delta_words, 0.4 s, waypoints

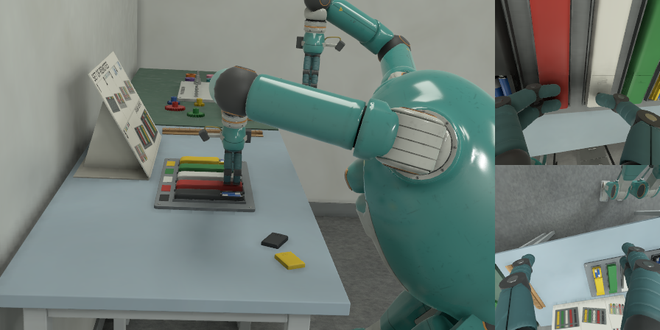R 188 307 1780, 0 100 0, -12 0 -99, 126, tips 0 -75 146, 12 74 147, -12 74 147. L -12 507 1550, -1 99 17, -6 -17 98, 46, tips 0 33 130, 12 -30 129, -12 -30 129. Base. Camera 537, 2 29 96, 100 -6 0

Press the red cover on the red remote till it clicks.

R left 1 away 1 tipaway 0 L left 1 up 2 away 1 tipaway 0 open 3t500499500i500497503m500496504 B500500500
